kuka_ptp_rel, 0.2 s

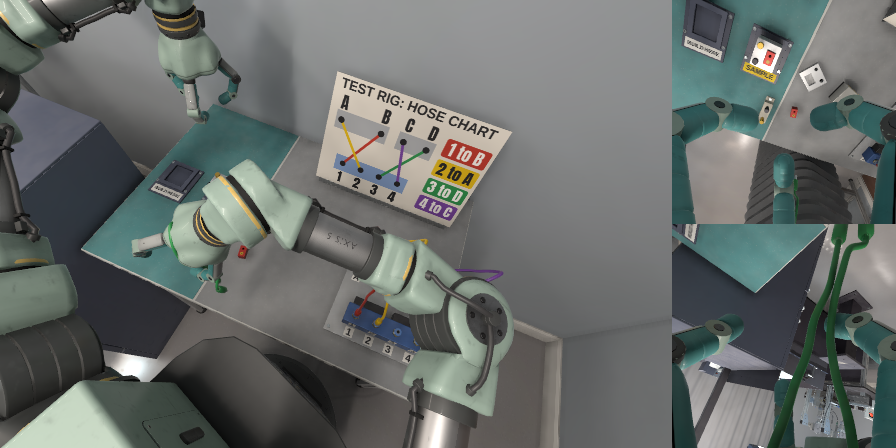R joints 92 -14 -74 100 -103 79 61, 232 283 292, -33 52 -79, -86 -51 1, 73, tips 0 -44 146, 39 22 146, -39 22 146. L joints 131 65 -114 89 -121 130 -43, 448 465 328, 0 0 -100, 95 -31 0, 44, tips 0 31 133, 26 -15 133, -26 -15 133. Torso joints 383. Base. Camera 223 -6 765, 41 25 -88, 65 -76 9

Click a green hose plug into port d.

R: PTP_REL {A1 -2.99, A2 -0.35, A3 -2.82, A4 0.68, A5 -2.20, A6 -2.28, A7 -0.38}
R: GRIP(73.6)
L: PTP_REL {A1 -0.09, A2 0.05, A3 0.04, A4 0.07, A5 0.01, A6 -0.09, A7 0.09}
L: GRIP(44.5)
